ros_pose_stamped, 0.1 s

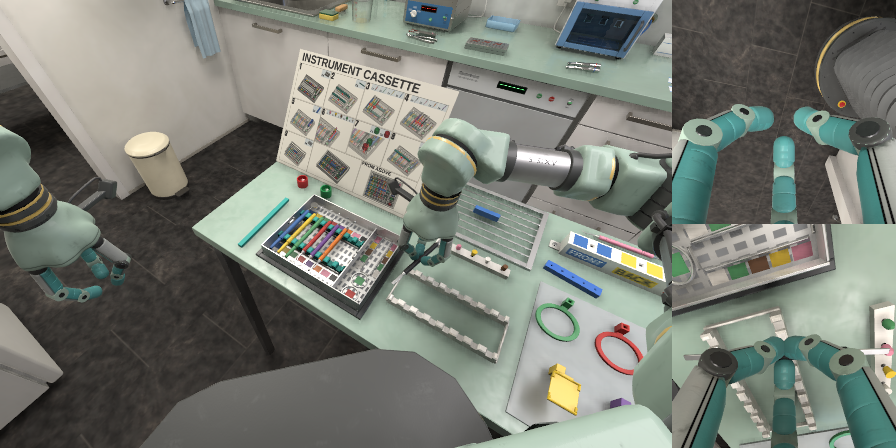R 418 -246 67, 0 0 -100, -2 -100 0, 4, tips 0 -7 147, 7 3 147, -13 8 147. L 419 290 144, 0 0 -100, -4 -100 0, 20, tips 0 18 146, 16 -9 147, -15 -9 147. Base. Head -11 49. Camera 103 -15 561, 65 -13 -75, -20 -98 0
right_pose: {position: {x: 0.4177, y: -0.2464, z: 0.0674}, orientation: {x: 1.000, y: -0.010, z: 0.000, w: 0.002}}
right_gripper: {position: 0.0043}
right_thumb: {thumb_x: 0.0000, thumb_y: -0.0071, thumb_z: 0.1469}
right_index: {index_x: 0.0067, index_y: 0.0035, index_z: 0.1466}
right_middle: {middle_x: -0.0135, middle_y: 0.0083, middle_z: 0.1474}
left_pose: {position: {x: 0.4187, y: 0.2902, z: 0.1437}, orientation: {x: 1.000, y: -0.022, z: 0.001, w: 0.002}}
left_gripper: {position: 0.0196}
left_thumb: {thumb_x: 0.0000, thumb_y: 0.0178, thumb_z: 0.1465}
left_index: {index_x: 0.0155, index_y: -0.0092, index_z: 0.1468}
left_middle: {middle_x: -0.0153, middle_y: -0.0087, middle_z: 0.1468}
base: {forward: 0.0000, left: 0.0000, turn_left: 0.000}
head: {pan: -0.199, tilt: 0.848}

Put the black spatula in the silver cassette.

right_pose: {position: {x: 0.4312, y: -0.2161, z: 0.0662}, orientation: {x: 1.000, y: 0.025, z: 0.004, w: 0.003}}
right_gripper: {position: 0.0000}
right_thumb: {thumb_x: 0.0000, thumb_y: -0.0025, thumb_z: 0.1447}
right_index: {index_x: 0.0010, index_y: 0.0007, index_z: 0.1437}
right_middle: {middle_x: -0.0069, middle_y: 0.0040, middle_z: 0.1443}
left_pose: {position: {x: 0.4188, y: 0.2901, z: 0.1437}, orientation: {x: 1.000, y: -0.022, z: 0.001, w: 0.002}}
left_gripper: {position: 0.0203}
left_thumb: {thumb_x: 0.0000, thumb_y: 0.0187, thumb_z: 0.1470}
left_index: {index_x: 0.0149, index_y: -0.0089, index_z: 0.1464}
left_middle: {middle_x: -0.0154, middle_y: -0.0087, middle_z: 0.1468}
